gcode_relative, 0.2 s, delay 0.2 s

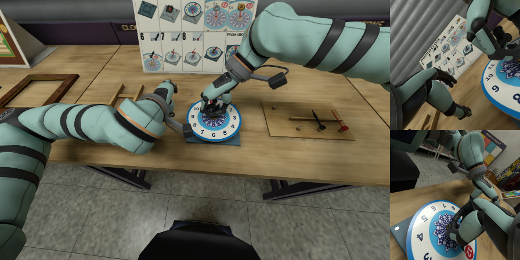R 505 -9 43, -15 -2 -99, -24 97 2, 0, tips 16 32 90, 16 43 91, 5 37 57. L 546 113 46, 45 2 -89, -89 -3 -45, 60, tips 13 -3 104, 18 -75 105, 4 -75 105. Base. Camera 272 9 328, 54 8 -84, 10 -99 -4

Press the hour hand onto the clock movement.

T1 G91 G1 X-0.4 Y-0.6 Z-0.1 A-0.4 B0.0 C4.2 S0.0
T1 M100 (middle) 0.0 0.0 -0.9
T2 G91 G1 X0.0 Y0.0 Z0.0 A0.0 B0.0 C0.0 S59.8
